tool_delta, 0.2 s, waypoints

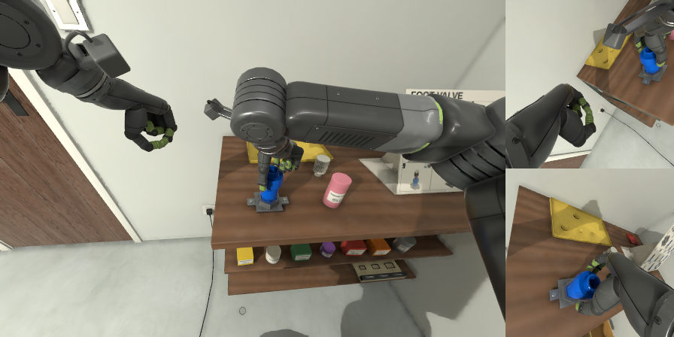R 56 266 314, 0 100 0, 54 0 84, 66, tips 15 6 124, 24 88 125, 6 87 125, -10 40 65, -22 40 58. L -182 187 303, 0 100 0, -38 0 -92, 0, tips 17 -40 106, 19 -50 107, 7 -44 67, -10 -42 59, -21 -41 54. Base. Head -8 22. Camera 1200, 2 61 79, 100 -4 0

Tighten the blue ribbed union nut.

R500500501500500475501t500499500i500500500m500500500r500500501l500500501 L500500500499500499500t500497498i500502499m500500500r500501500l500500500
